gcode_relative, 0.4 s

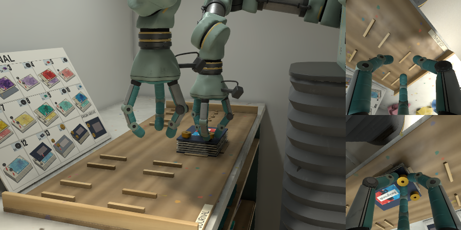R 400 58 66, 0 0 -100, 88 47 0, 22, tips 0 -21 147, 16 9 147, -15 10 147. L 446 300 138, -1 0 -100, -95 30 1, 48, tips 0 32 147, 28 -16 146, -28 -16 147. Base. Camera 201 937 325, 31 -92 -23, -95 -32 0

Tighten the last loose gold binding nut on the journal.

T1 G91 G1 X0.4 Y-0.1 Z-0.3 A0.2 B-0.4 C-46.2 S3.4
T1 M100 (thumb) 0.0 15.3 -6.2
T1 M100 (index) -13.3 -7.5 -8.4
T1 M100 (middle) 14.2 -9.1 -8.9
T2 G91 G1 X0.0 Y0.0 Z0.0 A0.0 B0.0 C0.0 S47.6
